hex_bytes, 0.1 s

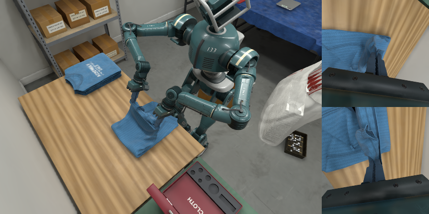R -156 901 735, -31 89 -34, -68 -46 -58, 4. L -18 901 570, -38 89 -26, -67 -46 -59, 3. Base. Camera 1871, 0 80 60, 100 0 0

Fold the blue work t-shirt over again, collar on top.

7FE77683F800800800FD080477683D7D9800803FC8800800800
